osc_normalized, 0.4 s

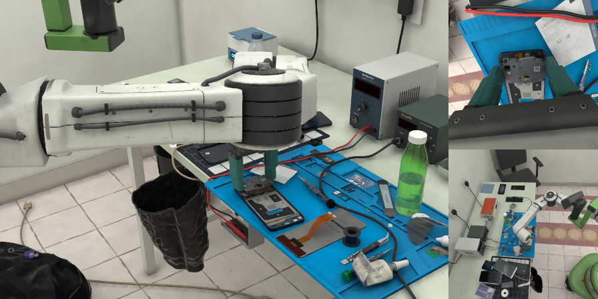R 606 449 754, 0 -1 -100, 74 68 -1, 68. Camera 783 -517 1362, -21 85 -48, 98 22 -4

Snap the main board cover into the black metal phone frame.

[0.004, 0.000, -0.027, 0.000, 0.000, 0.000, -0.40]
